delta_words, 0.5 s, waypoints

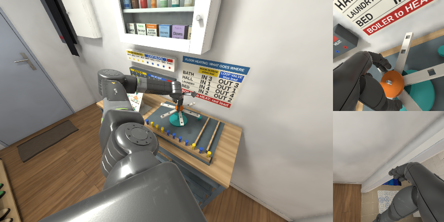R 573 27 -12, -1 100 0, 90 1 43, 96, tips 15 -12 123, 21 106 124, 4 106 125, -13 107 122, -28 104 102. L 91 492 617, 2 100 -1, -26 0 -97, 72, tips 15 -4 124, 24 -89 125, 6 -92 125, -10 -41 61, -22 -40 55. Base. Head 65 40. Camera 637, 0 65 76, 100 0 0

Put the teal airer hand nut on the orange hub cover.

R right 0 L right 10 up 11 ccw 4 close 4t500498500i500501500m500502500r500501505l500500505 B500500500
